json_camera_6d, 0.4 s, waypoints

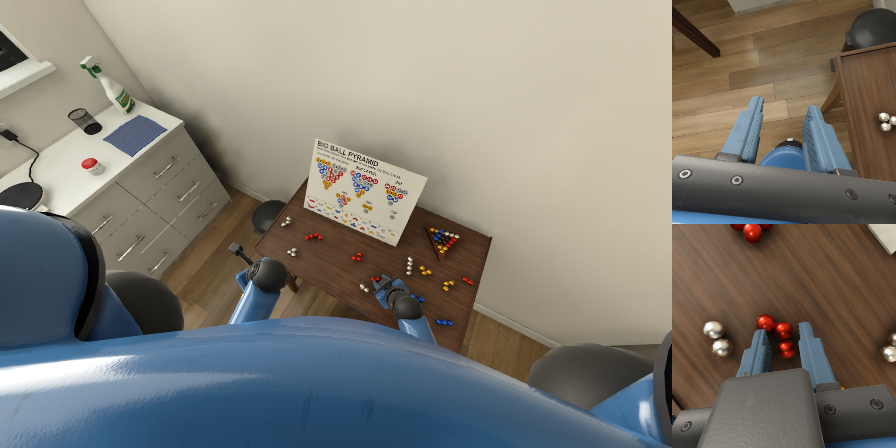R 162 210 886, -15 -11 98, 82 -56 6, 30. L -265 146 730, -54 14 83, 70 -47 53, 40. Base. Head 9 62. Camera 903, 0 -47 -88
{"right": {"position": [0.162, 0.210, 0.886], "rotation": [-0.546, -0.818, -0.180, 0.823, -0.564, 0.064], "gripper": 0.030}, "left": {"position": [-0.265, 0.146, 0.730], "rotation": [-0.467, -0.871, -0.155, 0.702, -0.472, 0.534], "gripper": 0.040}, "base": [0.000, 0.000, 0.000], "head": [0.150, 1.078]}

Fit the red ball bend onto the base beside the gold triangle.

{"right": {"position": [0.162, 0.210, 0.885], "rotation": [-0.550, -0.815, -0.183, 0.819, -0.569, 0.072], "gripper": 0.002}, "left": {"position": [-0.265, 0.146, 0.731], "rotation": [-0.467, -0.871, -0.155, 0.702, -0.471, 0.534], "gripper": 0.040}, "base": [0.000, 0.000, 0.001], "head": [0.151, 1.078]}
